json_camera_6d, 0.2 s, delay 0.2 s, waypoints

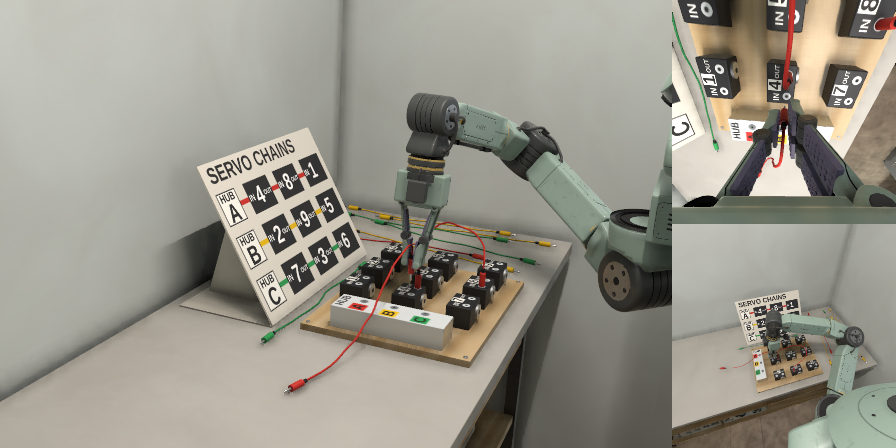R 133 56 1428, -12 98 18, 93 17 -32, 9. Base. Camera 604, 3 -95 -30
{"arm": {"position": [0.133, 0.056, 1.428], "rotation": [0.341, -0.126, 0.932, 0.932, 0.173, -0.318], "gripper": 0.009}, "base": [0.000, 0.000, 0.000]}

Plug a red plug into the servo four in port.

{"arm": {"position": [0.137, 0.074, 1.436], "rotation": [0.341, -0.128, 0.931, 0.933, 0.168, -0.319], "gripper": 0.005}, "base": [0.000, 0.000, 0.000]}
